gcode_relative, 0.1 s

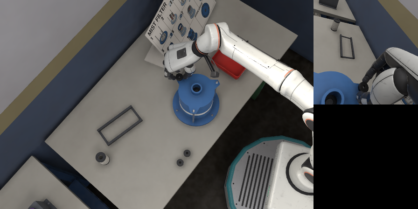R 654 -204 1052, 0 0 -100, 94 34 0, 12, tips 22 43 177, 22 91 178, 9 62 105, -14 57 94, -30 55 84. Camera 474 298 2308, 18 -27 -95, -95 -29 -9

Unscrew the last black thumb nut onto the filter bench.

G91 G1 X0.0 Y0.0 Z0.0 A0.0 B0.0 C0.0 S0.0
M100 (thumb) 0.0 3.6 -0.9
M100 (index) 0.0 -3.7 -1.0
M100 (middle) 0.1 0.8 -3.5
M100 (ring) 0.0 -0.1 -3.2
M100 (little) -0.3 1.1 -2.9
